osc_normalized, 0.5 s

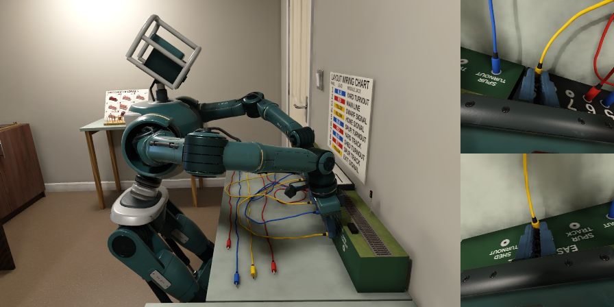R 531 -317 52, 20 6 -98, 0 100 7, 11. L 526 -121 51, 17 -14 -98, -1 99 -14, 10. Base. Camera 323 -1049 508, -6 95 -30, 100 5 -5

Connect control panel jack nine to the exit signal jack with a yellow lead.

[-0.010, -0.003, -0.001, 0.000, 0.000, 0.000, 1.00, 0.000, 0.000, 0.016, -0.006, 0.131, -0.017, 1.00, -0.002, 0.001, 0.000]
